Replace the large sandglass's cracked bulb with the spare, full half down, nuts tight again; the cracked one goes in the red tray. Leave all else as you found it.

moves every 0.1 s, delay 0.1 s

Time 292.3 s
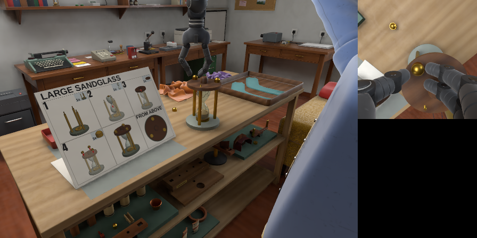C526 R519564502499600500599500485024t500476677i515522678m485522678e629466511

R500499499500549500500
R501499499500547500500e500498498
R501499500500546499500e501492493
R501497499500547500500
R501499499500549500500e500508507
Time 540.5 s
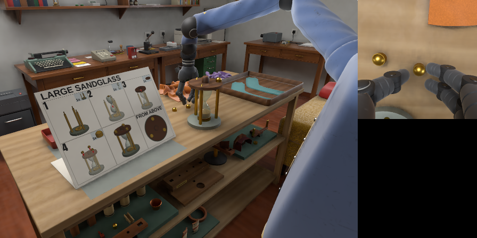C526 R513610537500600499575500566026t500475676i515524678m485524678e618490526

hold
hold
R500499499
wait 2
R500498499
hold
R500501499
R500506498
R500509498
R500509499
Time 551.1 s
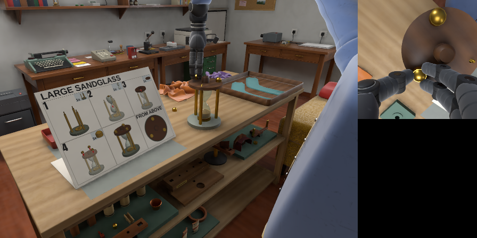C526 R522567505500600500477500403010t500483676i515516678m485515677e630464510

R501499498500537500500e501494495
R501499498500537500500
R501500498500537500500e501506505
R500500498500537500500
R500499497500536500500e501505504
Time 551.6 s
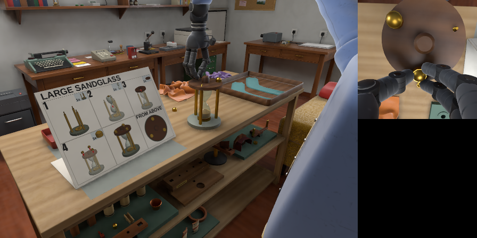C526 R522567505500600500421500439010t500483676i515516678m485515677e631464509

R500499497500537500500e502496496
R500499497500537500500e501495496
R500499497500537500500
R500499498500536501500e501508507
R500499498500535501500t500514494i500488495m500489496
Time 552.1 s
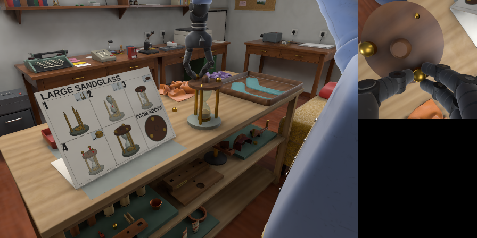C526 R522567505501600500400501503010t500483676i515516678m485515677e631463509

R500499497500529500500
R500499498500521500500e499505504
R500499498500512500500
hold
hold
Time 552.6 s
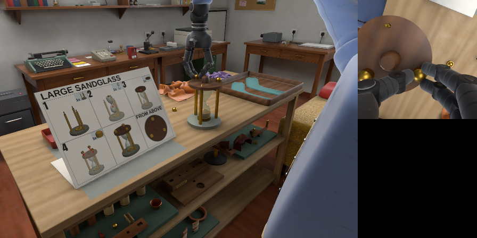C526 R522567504500600500412500547010t500483676i515516678m485515678e631466511

Rt500511496i500491497m500492497
Rt500504499i500497499m500497499
Rt500499500i500501500m500501500
Rt500498500i500502500m500502500
Rt500497500i500503500m500503500
Rt500496500i500504500m500504500
Rt500495500i500505500m500505500
hold
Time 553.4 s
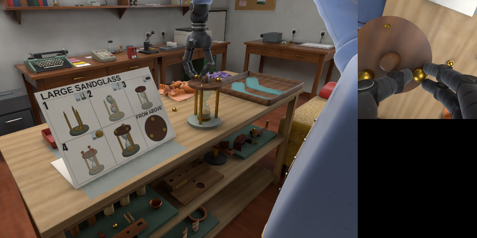C526 R522567504500600500412500548018t500479676i515520678m485519678e631466511

Ri500502500
hold
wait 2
R500498499
R500495498e500496496
R500492498500498500500e501491492
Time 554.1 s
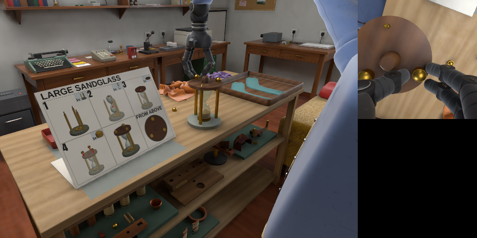C526 R522567504500600500412500548025t500476676i515523678m485523678e631466511

R500490498500489500500
R500492499500478500500
R500496500500465500500e500493494
R500498500500455500500
R500498500501452500500e500492492
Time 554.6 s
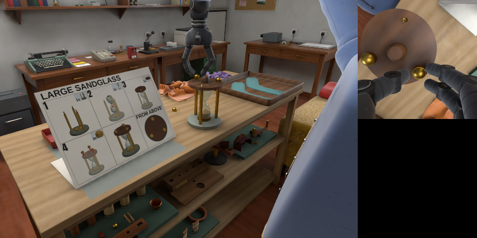C526 R522564505500600500400500509025t500476676i515523678m485523678e632461507

R500499500501452500500
R499499500500452500500e499492492
R499499500500451500500
R499498500500450500500e499491492
R499499499500450500500
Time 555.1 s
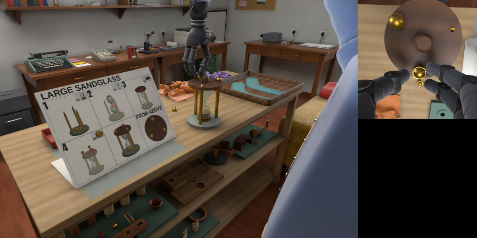C526 R522565505500600500432500427025t500476676i515523678m485523678e631456502

R499498499500451500500e498490490
R498499499500451501500
R498498499500450501500e498490489
R499498498500450500500
R499498497501450500500
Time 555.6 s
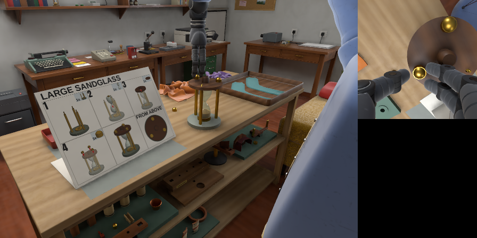C526 R521565506500600500517500402025t500476676i515523678m485523678e630450496

R499499497501450500500e497491488
R499498498500451500500
R499497498500451500500e497489486
R499498498500450501500
R500498497500449501500e497489485
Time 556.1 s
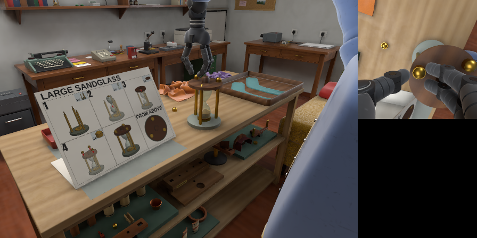C526 R521564505500600500589500455025t500476676i515523678m485523678e628444488

R500499496500449500500
R500498496500450500500
R500498497500451500500e499497496
R501499498500452501500e501501502
R501500498500453501500e501502503
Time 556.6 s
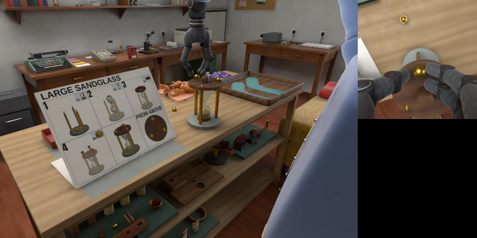C526 R520564504500600500589500545025t500476676i515523678m485523678e627439481

R501499497500453500500e500502502
R501498497500452500500e500502502
R501498498500453500500e500501502
R501499498500453500500e500501503
R501499498500456500500e501504506
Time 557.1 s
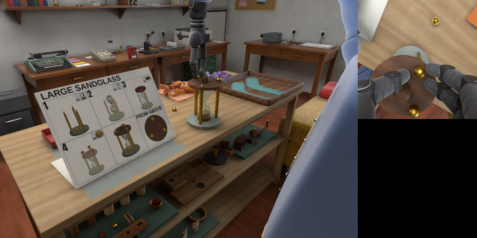C526 R521564504500600499523500597025t500476676i515523678m485523678e627439481

R501498498500464500500e503509514
R501499499500475500500e504513519
R500502499500487500500e502513518
R499504498e500512515
R499505498e499511514
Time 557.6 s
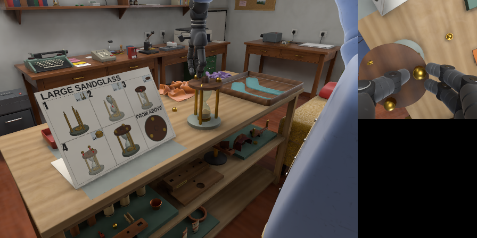C526 R521565504500600499474501597025t500476676i515523678m485523678e629443487

R500505498e499511514
R500503499e500511514
R500501498
R500500498
Re500504504
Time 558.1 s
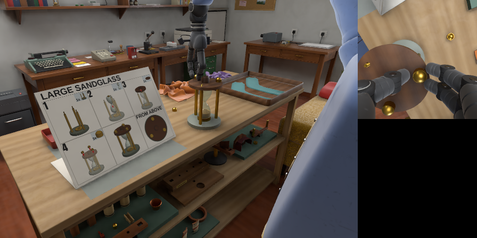C526 R521567504500600499474501597025t500476676i515523678m485523678e629447493

hold
hold
Rt500505500i500495500m500495500
hold
Rt500505500i500495500
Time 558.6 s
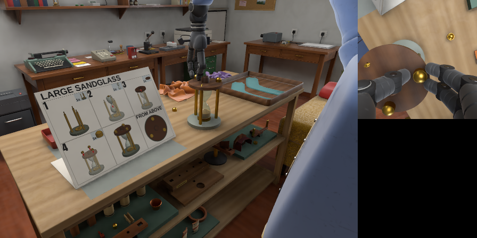C526 R521568503500600499475501597021t500478676i515521678m485521678e629448493

Rt500505500i500495500m500501500
Rt500502499i500499499m500498499
Rt500508496i500493497m500491497
Rt500514493i500489495m500485495
Rt500516493i500487495m500484494
Rt500516493i500487495
Rt500517493m500484494
Ri500487495
hold
Rm500483494
R500498499501502500500t500517492
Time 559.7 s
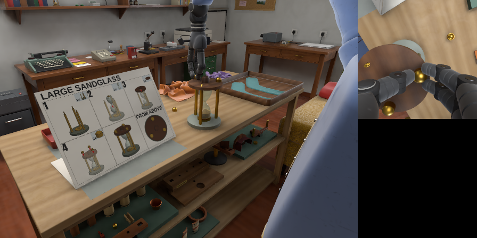C526 R521568503500600499474501597010t500485675i515516677m485519678e629448493

R500498499501505500500e501507509
R500499499500510500500e502513516
R500499499500515500500e502518520
R500499498500519500500e501522523
R500499499500523500500t500519491i500485494m500482492e500521521
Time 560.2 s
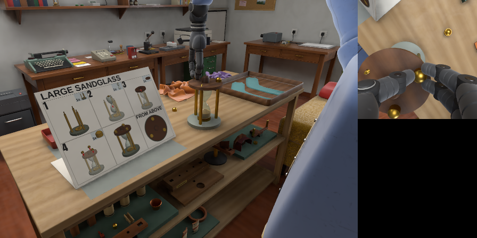C526 R521568504500600500492500600010t500484675i515516677m485518678e630452498

R500499499500527500500t500520491m500481492
R499499498500532500500
R499499499500535499500t500519491
R499499499500536499500
R500499499500537500500e498507507
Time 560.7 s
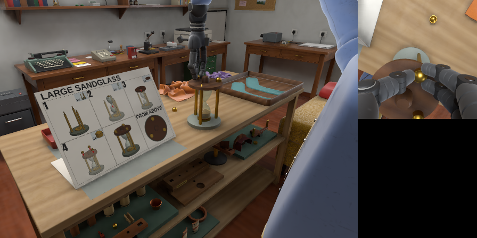C526 R520568504500600499546501589010t500485675i515515677m485518678e630460505

R500499499501537500500e500502502
R500499499501536500500e498501501
R500499499500536500500
R500499499500537500500e499507507
R500499499500537500500
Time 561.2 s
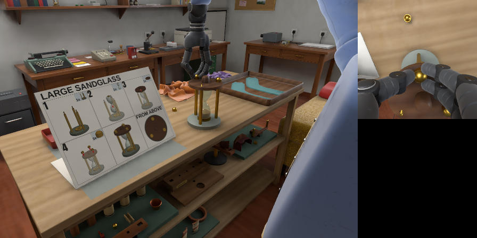C526 R520568505499600500592501540010t500485675i515515677m485518678e630462507

R500499499500537499500
R500499499500536499500e498508506
R501499499500536500500
R501499498500536500500e501502502
R501500498500537500500e499494495
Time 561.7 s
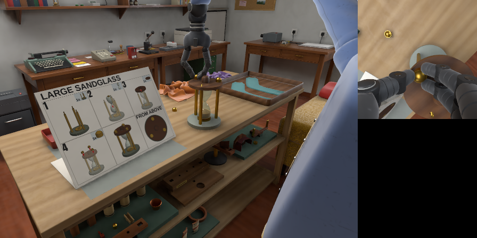C526 R521568505499600500596501473010t500484675i515515677m485518678e630465510

R501499498500537499500
R501500498500537500500e500504503
R501500499501537500500t500518492i500486495m500483493
R502499498500536500500e501503503
R501499498500536500500e501502501
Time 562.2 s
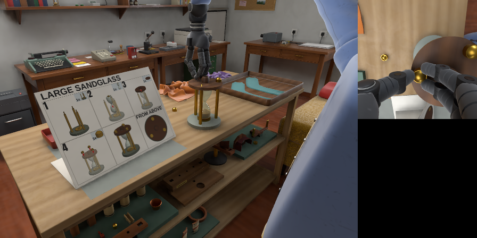C526 R521568506500600500557500418010t500484675i515515677m485517678e630464510

R501499498500537500500
R501499498500537500500e500502501
R501499498500536500500t500518492i500488495m500484493e500493495
R501499498500536500500t500517492e500496497
R501499498500536500500
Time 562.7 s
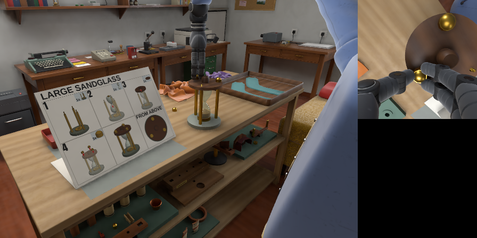C526 R522567506500600500493500400010t500484675i515515677m485517678e631463509

R501499498500537500500i500489495
R501499498500537500500e501507506
R500500498500537500500e501496497
R500499498500536500500e501494495
R500499497500536500500t500518492i500486495m500483493
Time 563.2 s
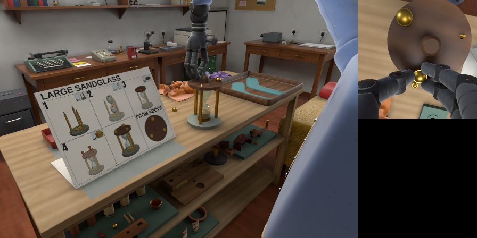C526 R522568505500600500432501427010t500484675i515515677m485517678e631464509

R500500498500537500500e501507506
R500499498500537500500
R500499497500536501500e502502502
R500499498500536501500e502494496
R500499497500537500500
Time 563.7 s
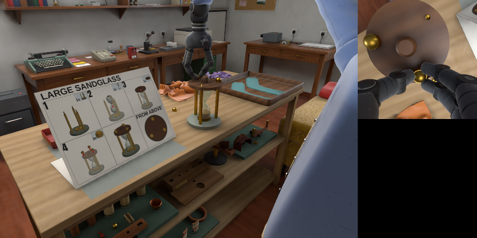C526 R522568504500600500401500486009t500484675i515515677m485517678e631464510

R500499497500537500500e500504503
R500499498500534500500t500517492i500488495
R500499498500527500500
R500499498500518500500
R500499499500508500500
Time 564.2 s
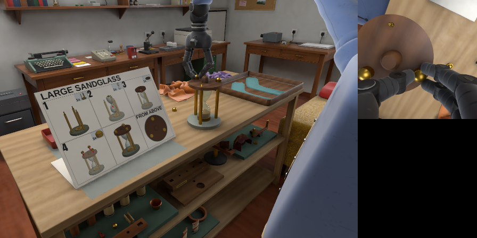C526 R522568504500600500410501544009t500484675i515515677m485517678e631465510

hold
hold
R501499499501500500500t500510496i500493497m500490496
Rt500502499i500499499m500498499
Rt500499500i500501500m500501500
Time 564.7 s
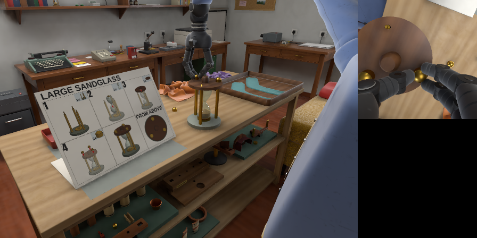C526 R522568504501600500412500547010t500484675i515515677m485518678e631465511

Rt500497500i500502500m500502500
R500499499t500496500i500503500m500503500
Ri500503500m500503500
Ri500503500m500503500
Rm500501500
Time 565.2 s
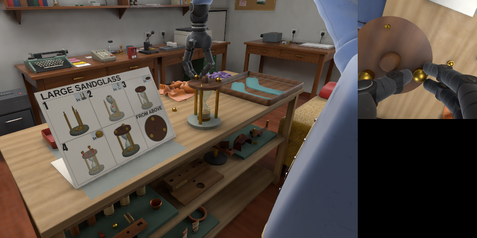C526 R522568504501600500412500547019t500480675i515520677m485522678e631465511

hold
R500498498i500501500
R500497498t500498501i500501500
R500494498t500497501i500502500
R500492499500496500500t500497501e502497497
R500492499500486500500
R500493499500474500500e502494495
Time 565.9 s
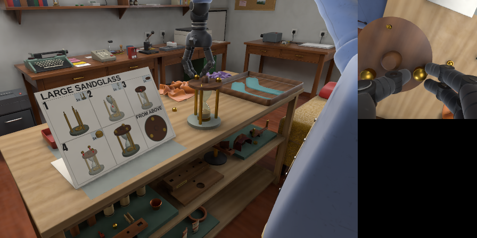C526 R522566504500600500411500545023t500477676i515522678m485523678e631464510

R500495500500463500500t500499500
R500497500500456500500e501493494
R500499500500453500500
R500498500500452500500e501492493
R500499500500451500500
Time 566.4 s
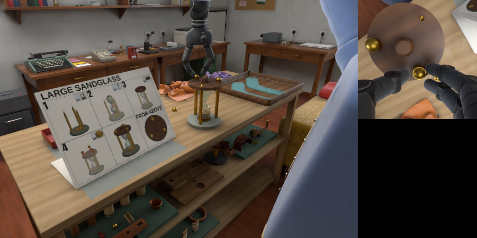C526 R522564504500600500402500479025t500476676i515523678m485523678e632460506

R499498500500451500500e499492492
R498498500500451500500
R498498499501450501500e499491491
R499499499500450501500
R499498499500450500500e498490490
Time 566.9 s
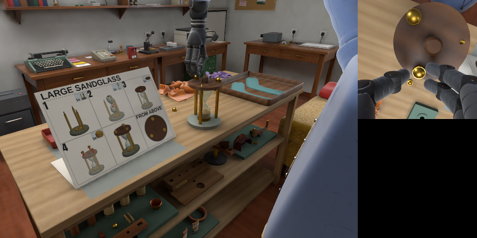C526 R522564505500600500457500410025t500476676i515523678m485523678e631455501

R498499499500451500500
R498499498501450500500e496490489
R499499498501450500500
R499498498500450500500e497490488
R499498498500450500500
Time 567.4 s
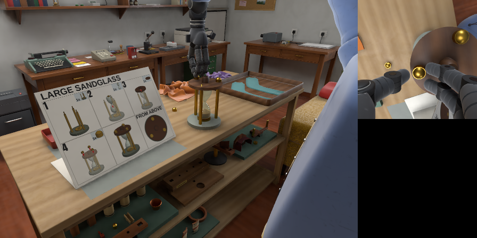C526 R521565505500600500547500412025t500476676i515523678m485523678e630449495

R499498498500450501500e498490487
R499499497500450501500
R500499497500451500500
R500498497500451500500e496489486
R500498497500451500500
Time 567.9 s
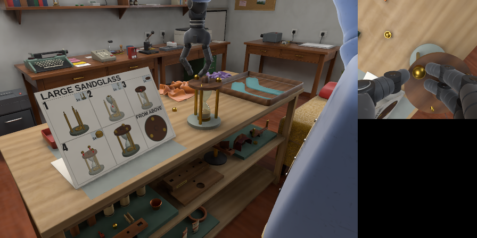C526 R521565505500600500599500485025t500476676i515523678m485523678e628443487

R500498496500450501500
R500499497500451501500e499496494
R501499498500452500500e500499499
R501499498500453500500e500502502
R501499498500453500500e501502502
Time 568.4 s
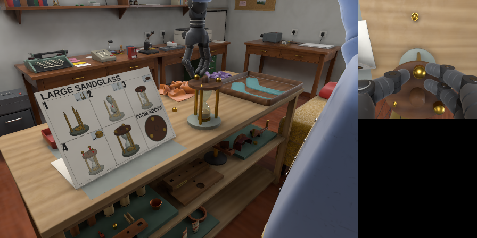C526 R520564504500600500572500569025t500476676i515523678m485523678e627439481

R502498498500452500500e501501502
R502498498500452500500e501501503
R501499498500458500500e503505508
R501499498500466500500e504511516
R501500499500478500500e504514519
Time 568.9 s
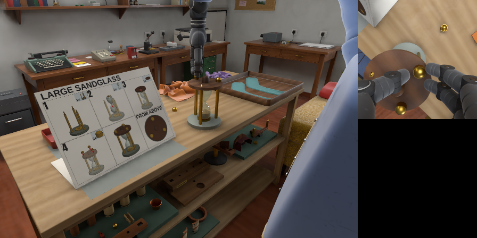C526 R521564504500600500495500600025t500476676i515523678m485523678e628440482

R500503499500490500500e502513517
R500505498e500511515
R500505498e499511515
R499504498e499511514
R500503498e500511513
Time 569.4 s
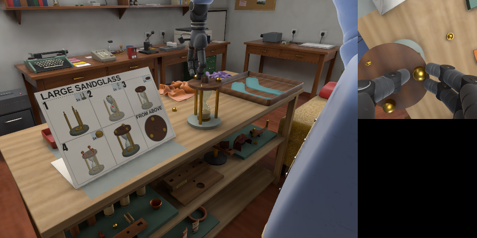C526 R521567504500600500474500597025t500476676i515523678m485523678e629445490

R501502498
hold
hold
Rt500503500i500497500m500496500
Rt500504500i500496500m500495500
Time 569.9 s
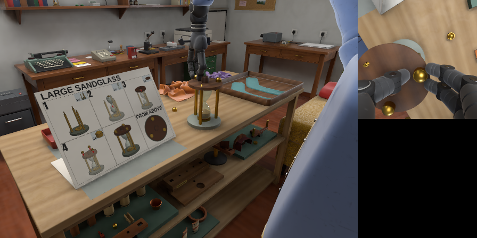C526 R521568504500600499475501597024t500476676i515523678m485523678e630448493

Rt500504500
Rt500504500i500500501m500495500
Rt500504500i500501500m500501500
Rt500502499i500498499m500498499
Rt500509496i500491497m500491496
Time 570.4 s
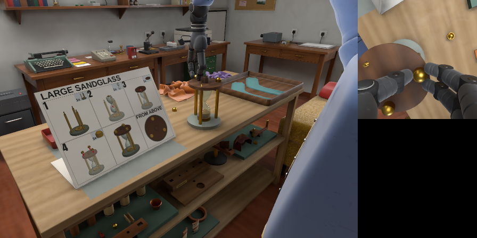C526 R522568504500600500475501597016t500482676i515521678m485519678e630448493

Rt500516493i500485495m500484494
Rt500518491i500484494m500483493
Rt500518491i500485494m500483493
Rt500519491i500484494
Rm500482493
Rt500519491
R499498499500501500500t500520491i500483494
R499498499500504500500m500481493e500507509
R499497499500508500500t500521490i500483493e501512514
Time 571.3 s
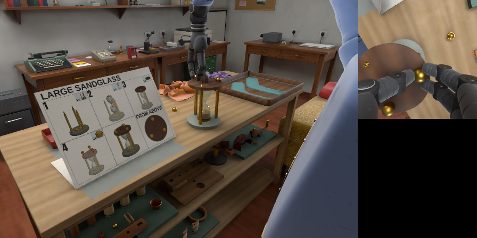C526 R521568504500600499475501597010t500484675i515517677m485516677e629448493

R499497499500513500500t500523488i500482492m500480491e501517518
R499498498500518500500m500480491e501521522
R499497498501522500500t500522489i500483493m500481492e501522523
R499497499500526500500t500521490i500484493m500482492
R498498499500531500500
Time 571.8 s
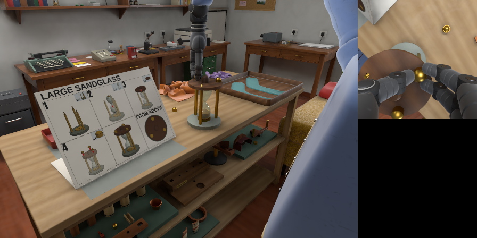C526 R521568504500600500502500600010t500484675i515517677m485516678e630456502

R498498499500535500500
R498497499500536500500e498507507
R499497499500537500500
R499497499501537500500e498502501
R499497499500537500500t500520491i500485494m500483493e498500500
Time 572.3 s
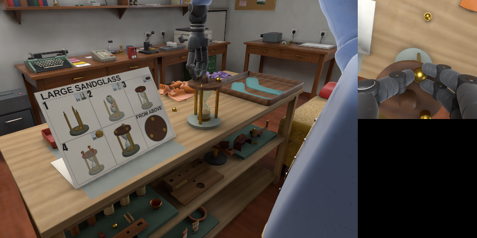C526 R521568504500600499560501580010t500484675i515517677m485516678e630461507

R499497499500537500500
R499497500500537500500
R499498500500536500500
R500498500500536500500e498507505
R500498500500537499500t500519491m500484493
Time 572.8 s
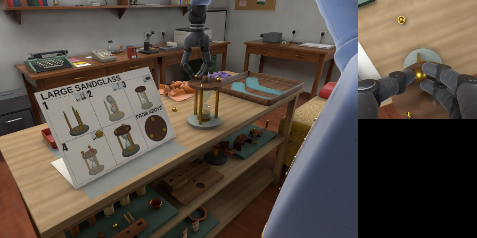C526 R520568505499600499597501524010t500484675i515517677m485516678e630463509

R500498500501537499500
R500498500501536500500e500500500
R501498500500536500500t500518491i500486494e502493494
R501498500500537500500
R501499500501537500500
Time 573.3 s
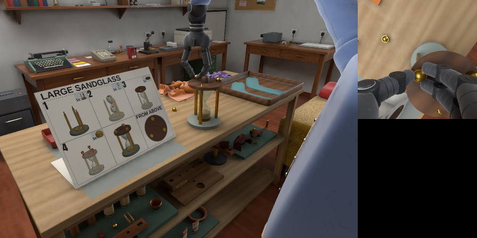C526 R521568505500600499591500458010t500484675i515517677m485516678e629463509

R501498499501537500500e502507506
R501497499501537500500e502503503
R501497498501536500500e501500500
R500497498501536500500
R500498498500537500500e501503503
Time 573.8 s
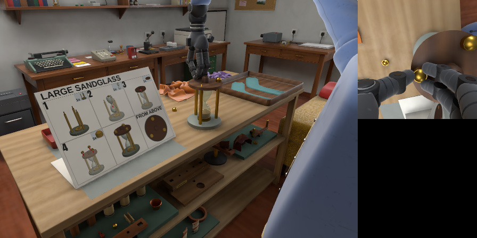C526 R521568506500600500543500410010t500484675i515517677m485516678e630465510

R501498499500537500500t500519491i500486494m500482492e502494496
R501498498501537500500e502494495
R501498497501537500500
R501498498500537501500e503508506
R501498498500537501500
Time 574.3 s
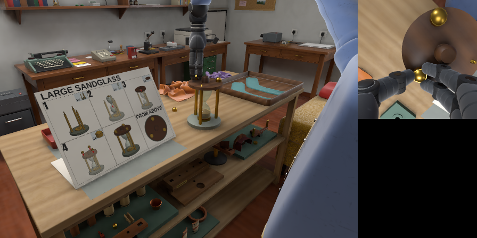C526 R522568506500600500477500403010t500484675i515516677m485516678e630464509

R501497497500537500500e501499500
R501498497500536500500e500493495
R501498497500536500500
R501498497500537500500e501506505
R501498498500537500500
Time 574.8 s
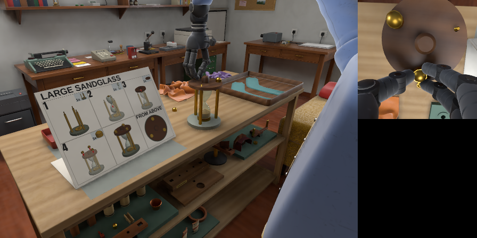C526 R522568505500600500421500439010t500484675i515516677m485516678e631464509

R501498497500536500500e501505504
R501498497500536500500e501496496
R500498497500537500500e500495496
R500498497500537500500
R500498497500535500500e501507506
